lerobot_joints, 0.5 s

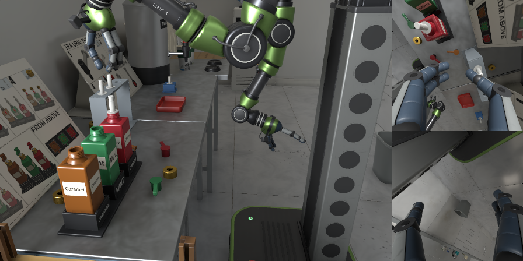R joints -5 -5 32 18 -102 35, 17 -206 604, -65 -15 -75, 69 -52 -50, 126, tips 0 -75 146, 12 74 147, -12 74 147. L joints 8 17 110 22 -94 153, 575 253 1036, -3 0 -100, 89 -45 -2, 30, tips 0 24 145, 12 -23 146, -12 -23 146. Torso joints 691. Base. Camera 239 1055 1217, 12 -91 -41, -99 -12 -2
{"right_j1.pos": -5.3, "right_j2.pos": -4.8, "right_j3.pos": 32.2, "right_j4.pos": 18.1, "right_j5.pos": -101.6, "right_j6.pos": 35.4, "right_grip.pos": 100, "right_thumb_x.pos": 0.0, "right_thumb_y.pos": -74.9, "right_thumb_z.pos": 145.6, "right_index_x.pos": 11.5, "right_index_y.pos": 73.7, "right_index_z.pos": 146.7, "right_middle_x.pos": -11.5, "right_middle_y.pos": 73.7, "right_middle_z.pos": 146.7, "left_j1.pos": 8.4, "left_j2.pos": 16.9, "left_j3.pos": 110.1, "left_j4.pos": 21.6, "left_j5.pos": -93.8, "left_j6.pos": 153.2, "left_grip.pos": 24, "left_thumb_x.pos": 0.0, "left_thumb_y.pos": 23.9, "left_thumb_z.pos": 145.0, "left_index_x.pos": 11.5, "left_index_y.pos": -23.4, "left_index_z.pos": 146.3, "left_middle_x.pos": -11.5, "left_middle_y.pos": -23.0, "left_middle_z.pos": 146.4, "t1.pos": 691.5, "forward.pos": 0.0, "left.pos": 0.0, "turn_left.pos": 0.0}

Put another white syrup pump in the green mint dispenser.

{"right_j1.pos": -5.3, "right_j2.pos": -4.8, "right_j3.pos": 32.2, "right_j4.pos": 18.1, "right_j5.pos": -101.6, "right_j6.pos": 35.5, "right_grip.pos": 100, "right_thumb_x.pos": 0.0, "right_thumb_y.pos": -74.8, "right_thumb_z.pos": 145.6, "right_index_x.pos": 11.5, "right_index_y.pos": 73.6, "right_index_z.pos": 146.8, "right_middle_x.pos": -11.5, "right_middle_y.pos": 73.6, "right_middle_z.pos": 146.8, "left_j1.pos": -4.7, "left_j2.pos": 22.4, "left_j3.pos": 98.4, "left_j4.pos": 23.4, "left_j5.pos": -87.4, "left_j6.pos": 148.3, "left_grip.pos": 24, "left_thumb_x.pos": 0.0, "left_thumb_y.pos": 24.5, "left_thumb_z.pos": 145.0, "left_index_x.pos": 11.5, "left_index_y.pos": -23.6, "left_index_z.pos": 146.3, "left_middle_x.pos": -11.5, "left_middle_y.pos": -23.4, "left_middle_z.pos": 146.4, "t1.pos": 691.4, "forward.pos": 0.0, "left.pos": 0.0, "turn_left.pos": 0.0}
